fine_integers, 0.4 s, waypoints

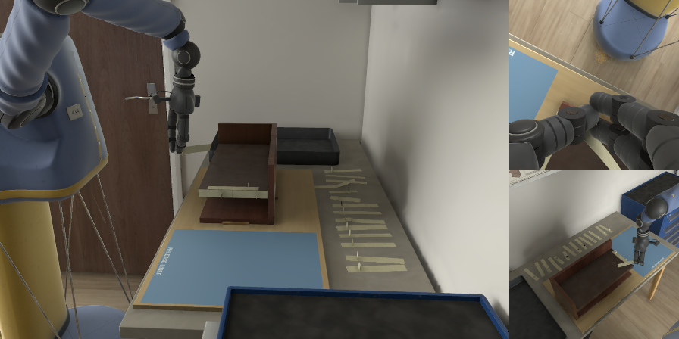R 504 -165 243, -15 4 -99, -40 91 10, 0, tips 0 -6 175, 15 5 177, -15 5 178. Base. Camera 815 -1462 649, -6 94 -34, 100 7 0
50425,-16475,24328,6261,-29389,-1113,0,0,-625,17526,1517,452,17718,-1517,470,17778,0,0,0

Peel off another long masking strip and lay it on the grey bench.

58479,-21396,28237,3344,-30409,-2009,0,0,-76,17278,1517,2,17568,-1517,21,17590,0,2,1
